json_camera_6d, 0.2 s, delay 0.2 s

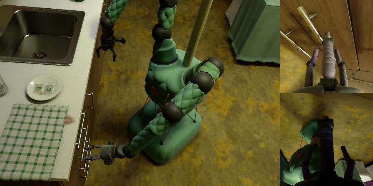R -196 -229 1522, -8 62 78, -69 -60 40, 102. L -288 344 1365, -96 14 22, -26 -60 -75, 59. Camera 1822, 8 -62 -78
{"right": {"position": [-0.196, -0.229, 1.522], "rotation": [-0.716, 0.509, -0.477, -0.693, -0.600, 0.400], "gripper": 0.102}, "left": {"position": [-0.288, 0.344, 1.365], "rotation": [-0.024, 0.786, -0.618, -0.263, -0.601, -0.754], "gripper": 0.059}}

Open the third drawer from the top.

{"right": {"position": [-0.196, -0.229, 1.522], "rotation": [-0.716, 0.509, -0.478, -0.693, -0.600, 0.400], "gripper": 0.102}, "left": {"position": [-0.302, 0.345, 1.368], "rotation": [-0.021, 0.785, -0.619, -0.263, -0.602, -0.754], "gripper": 0.004}}
